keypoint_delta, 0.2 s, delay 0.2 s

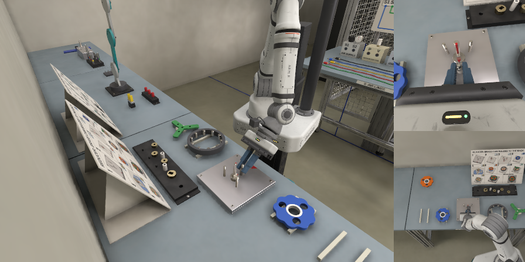R 130 571 602, -59 70 -41, -57 0 82, 13. Camera 619, -3 56 82, 100 4 0

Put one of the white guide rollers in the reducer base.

R500500500508500487491500512
